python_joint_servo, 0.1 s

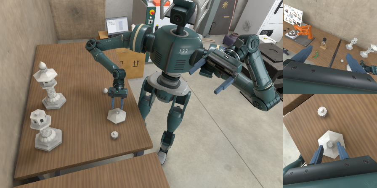R joints 29 68 -60 139 -142 70 48, 339 -207 930, 38 16 -91, 38 -93 -1, 43. L joints 85 55 -28 121 -95 90 30, 434 199 1386, 74 -45 -50, -52 -85 0, 110. Torso joints 481. Base. Camera 995 170 1770, -69 -24 -69, -41 90 10
right.servo_j([0.513, 1.179, -1.051, 2.431, -2.480, 1.221, 0.838])
right.gripper.move(0.043)
left.servo_j([1.484, 0.962, -0.490, 2.117, -1.662, 1.575, 0.530])
left.gripper.move(0.110)
torso.move(0.481)
base.move(0.000, 0.000, 0.000)

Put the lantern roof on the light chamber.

right.servo_j([0.509, 1.161, -1.058, 2.408, -2.486, 1.221, 0.830])
